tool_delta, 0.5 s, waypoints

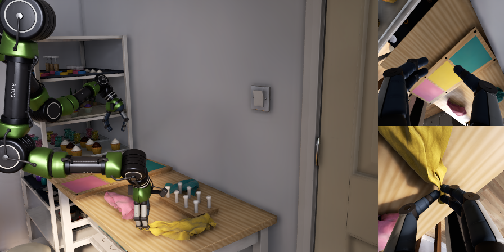R -161 567 1125, 0 100 0, -14 0 -99, 0, tips 0 -11 145, 12 7 147, -12 5 147. L -375 399 1830, 0 100 0, 99 0 -14, 50, tips 0 34 145, 12 -33 146, -12 -33 146. Base. Camera 1383, -1 21 98, 100 3 0

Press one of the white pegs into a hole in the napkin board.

R500500500500500500551t500476500i500526500m500529499 L500500500500500500501t500500500i500500500m500500500
